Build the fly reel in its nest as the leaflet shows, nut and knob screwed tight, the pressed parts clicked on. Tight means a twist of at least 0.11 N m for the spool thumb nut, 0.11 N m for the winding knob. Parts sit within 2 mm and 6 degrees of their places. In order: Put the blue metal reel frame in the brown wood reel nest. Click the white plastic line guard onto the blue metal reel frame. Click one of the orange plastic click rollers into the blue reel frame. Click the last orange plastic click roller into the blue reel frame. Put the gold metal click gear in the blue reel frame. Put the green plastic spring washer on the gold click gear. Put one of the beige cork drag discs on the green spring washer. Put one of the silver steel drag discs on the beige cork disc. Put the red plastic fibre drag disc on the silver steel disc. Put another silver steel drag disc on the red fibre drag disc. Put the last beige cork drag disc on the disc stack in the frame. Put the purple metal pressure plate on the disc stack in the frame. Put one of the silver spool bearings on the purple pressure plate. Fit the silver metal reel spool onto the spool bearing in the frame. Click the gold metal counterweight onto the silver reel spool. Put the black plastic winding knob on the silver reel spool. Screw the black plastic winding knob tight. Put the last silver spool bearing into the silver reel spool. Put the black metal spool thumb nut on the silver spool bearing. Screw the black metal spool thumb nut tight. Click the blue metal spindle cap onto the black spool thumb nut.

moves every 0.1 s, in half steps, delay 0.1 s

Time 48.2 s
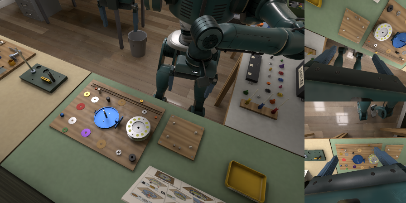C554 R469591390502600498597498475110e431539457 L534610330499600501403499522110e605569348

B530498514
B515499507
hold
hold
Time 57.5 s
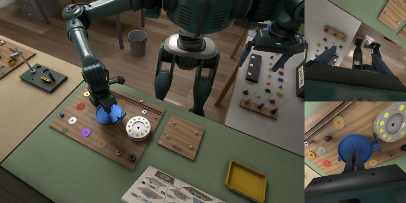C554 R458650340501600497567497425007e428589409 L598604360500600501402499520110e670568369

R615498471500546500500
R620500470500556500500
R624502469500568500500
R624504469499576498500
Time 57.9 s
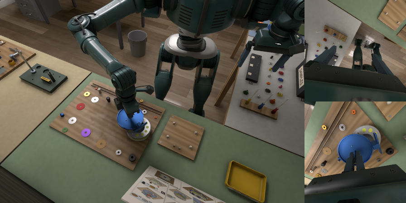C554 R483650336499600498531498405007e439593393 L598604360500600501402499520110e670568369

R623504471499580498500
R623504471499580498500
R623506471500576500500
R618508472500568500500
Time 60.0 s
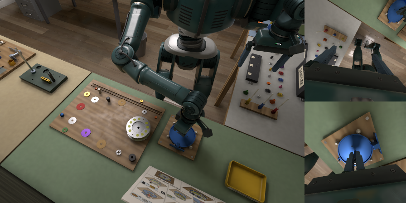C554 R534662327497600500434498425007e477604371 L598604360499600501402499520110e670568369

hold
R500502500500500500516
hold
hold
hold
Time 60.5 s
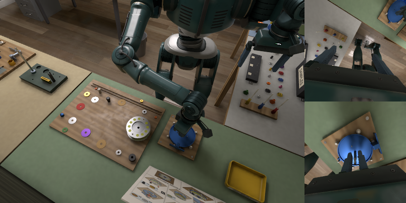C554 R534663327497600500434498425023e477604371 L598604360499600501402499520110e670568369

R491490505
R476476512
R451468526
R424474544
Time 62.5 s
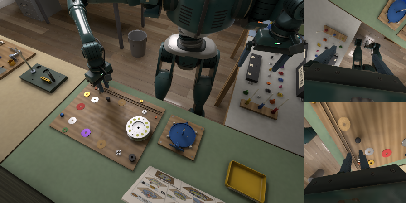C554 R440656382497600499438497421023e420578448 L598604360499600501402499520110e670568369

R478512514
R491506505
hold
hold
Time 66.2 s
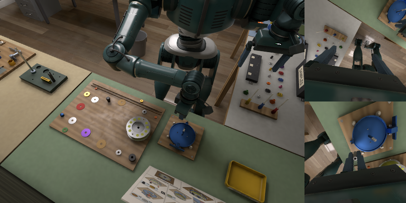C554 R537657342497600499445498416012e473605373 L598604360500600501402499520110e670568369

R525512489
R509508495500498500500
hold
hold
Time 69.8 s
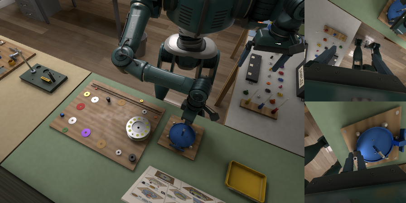C554 R540663340497600499445497416012e477607372 L598604361499600501402499520110e670568369

R498510501
R498510501501500502500
R500500500500500500500
hold
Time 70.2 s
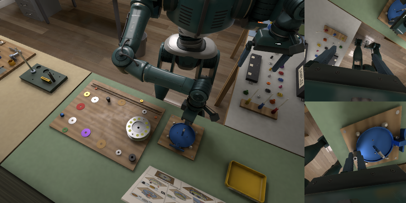C554 R540663340497600499446498416012e476607372 L598604360499600501402499520110e670568369

hold
hold
hold
R500500500500500500515
R500500500500500500508
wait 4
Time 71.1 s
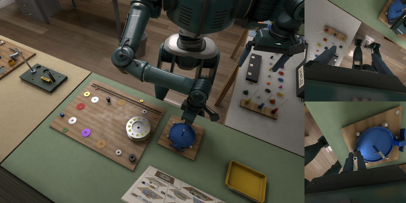C554 R540663340497600500446498416015e476607372 L598604360499600501402499520110e670568369

hold
hold
R500492500
R500470500
R484454503
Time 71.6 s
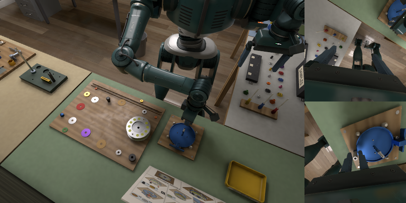C554 R540661340497600500446498416020e476606372 L598604360499600501402499520110e670568369

R450458509500498500500
R415478518500496500500
R393500526500494500500
R389514527500492500500
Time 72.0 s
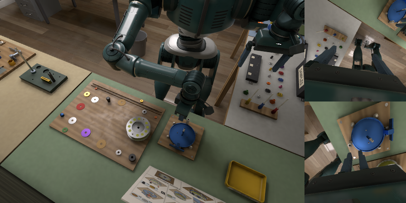C554 R527654343497600499447498415020e461603378 L598604360499600501402499520110e670568369

R398522525500490500500
R418526521503492500500
R448526513503494500500
R472520508500496500500
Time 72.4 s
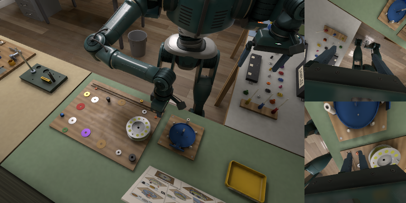C554 R507659348497600499452498412020e447603388 L598604360499600501402499520110e670568369

R490510504
hold
hold
hold
hold
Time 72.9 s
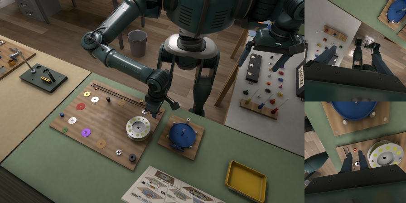C554 R505661348498600499454498411020e446603389 L598604360499600501402499520110e670568369

R500500497
hold
hold
hold
R500518500
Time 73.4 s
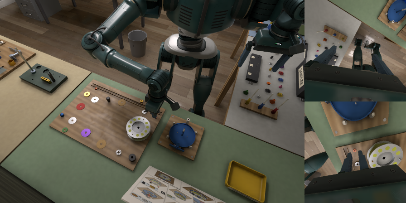C554 R505661348497600499454498411020e446603389 L598604360499600501402499520110e670568369

R501534502
R501538502
R503530500
R502516499
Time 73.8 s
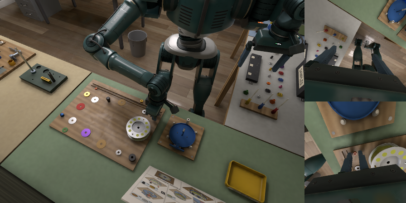C554 R505668348497600499453498412020e447606390 L598604360499600501402499520110e670568369

hold
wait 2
R498500501500500500480
hold
R500500500
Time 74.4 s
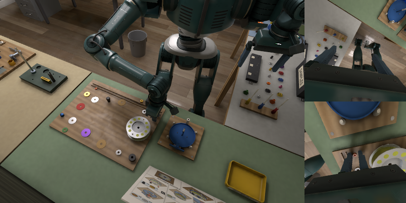C554 R505669348497600499454498411011e447606390 L598604360499600501402499520110e670568369

hold
hold
hold
R506488498
R515468490
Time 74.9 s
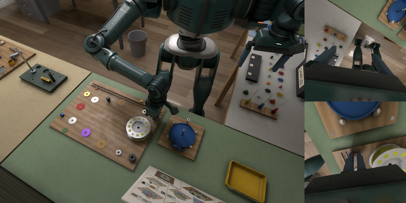C554 R505668348497600499453498412010e447606389 L598604360499600501402499520110e670568369

R534450476
R558442457
R576444445
R585446437
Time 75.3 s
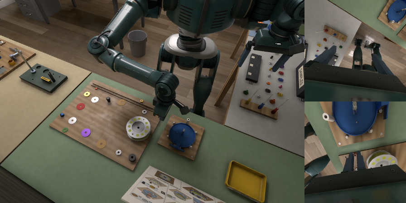C554 R517656340497600499453498411010e457602379 L598604360500600501402499520110e670568369

R590450433
R588462437
R573486447
R548522464
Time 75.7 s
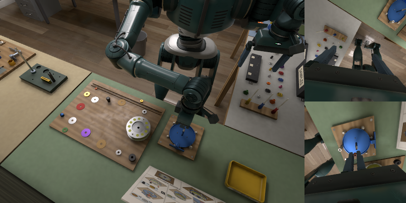C554 R535649326497600500454498411010e477597368 L598604360500600501402499520110e670568369

R524550479
R508564491
R500560497
R498548501
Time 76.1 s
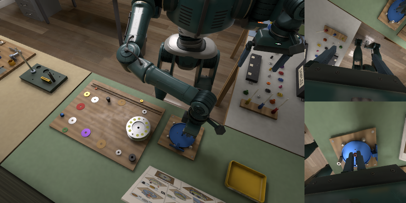C554 R538660323497600499453498412010e483602369 L598604360499600501402499520110e670568369

R498530501
R500512500
R500504500500502500500
hold
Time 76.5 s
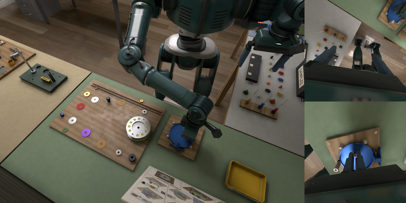C554 R538664324497600499453498412010e483603369 L598604360499600501402499520110e670568369

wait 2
R498502501
R498506501
R499510498
R499512498
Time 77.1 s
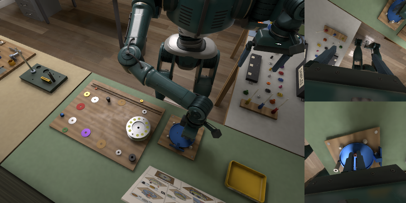C554 R538665324497600499453498412010e483604369 L598604360499600501402499520110e670568369

R500512500
R500512500
R500512500
R499514498
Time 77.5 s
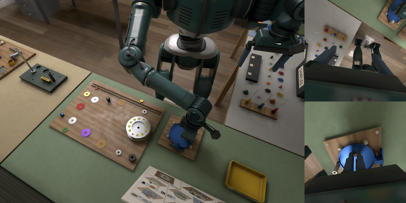C554 R538667324498600499453498412010e483604370 L598604361499600501402499520110e670568369

R500500500
hold
hold
hold
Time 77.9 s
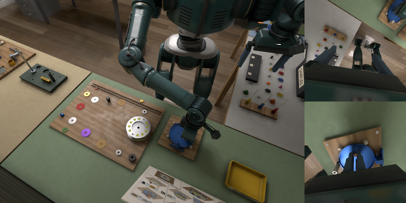C554 R538667324497600499453498412010e483604369 L598604360499600501402499520110e670568369

hold
hold
R500502500500500500514
R500502500500500500512
hold
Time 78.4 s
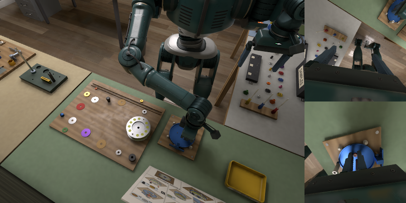C554 R538667324497600499453498412022e483604370 L598604360499600501402499520110e670568369

hold
R500490497
R500466497
R500440500
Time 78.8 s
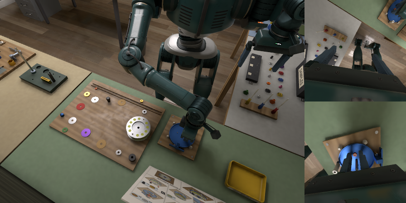C554 R538664323497600499453498412022e483603369 L598604360499600501402499520110e670568369

R497426503
R482428510500502500500
R450448530500510500500
R417472548501520502500
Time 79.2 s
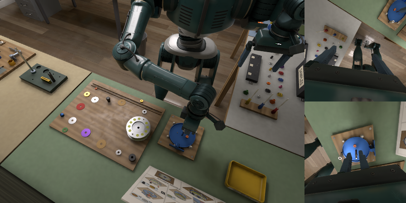C554 R533649327497600498450497413022e475597369 L598604360499600501402499520110e670568369

R395494562501526502500
R386508567502532499500
R384512568502538499500
R386510567501542502500
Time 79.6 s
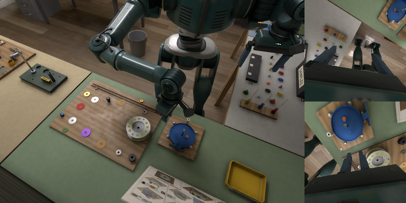C554 R510649341498600499431498427022e451599382 L598604360499600501402499520110e670568369

R383514570501550502500
R384516571502554499500
R381516571502558499500
R380514569503562500500
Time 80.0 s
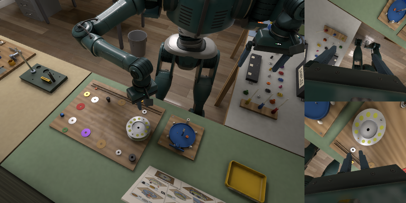C554 R486652356498600500409498459022e432598405 L598604360499600501402499520110e670568369

R383514570501562502500
R387512566501558502500
R386514567501556502500
R386516567500552500500
